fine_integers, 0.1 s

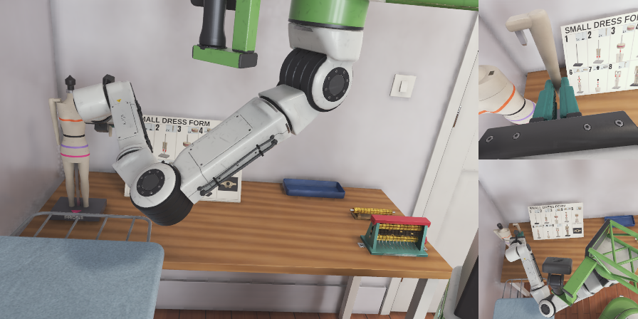R 935 21 319, 57 -66 -49, -76 -65 0, 12. Base. Camera 48 711 683, 48 -79 -38, -82 -56 10
93486,2087,31897,21862,-10000,12731,1151,0,0,0

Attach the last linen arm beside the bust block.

94408,3253,30661,21295,-9404,13702,21,-13,17,1
